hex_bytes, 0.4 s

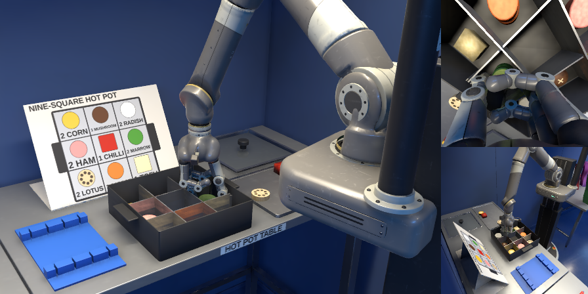R -41 669 1281, 0 100 0, -99 0 15, 53, tips 0 -63 185, 30 -26 120, 0 13 188, -30 -26 120. Base. Camera 725, 1 38 92, 100 -3 0

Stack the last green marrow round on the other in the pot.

80581C6B7800800800A0C8007FF7FA8008008008007F07FA800800800800800800
